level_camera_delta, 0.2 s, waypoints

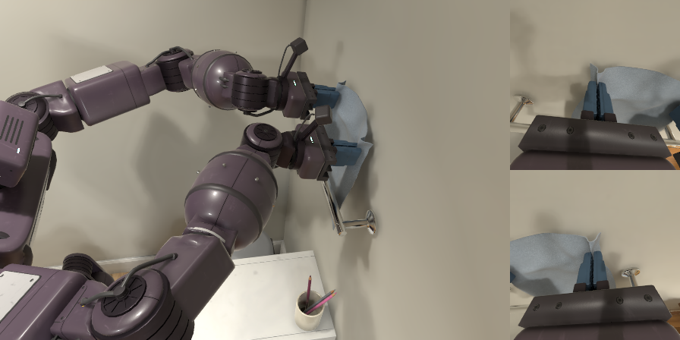R 179 553 559, 97 22 14, 14 0 -99, 2. L 160 545 717, 97 21 15, 15 -1 -99, 2. Camera 1173, 0 73 68, 100 -1 0

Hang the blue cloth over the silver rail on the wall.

R495537501500500500502 L496538499500500500502
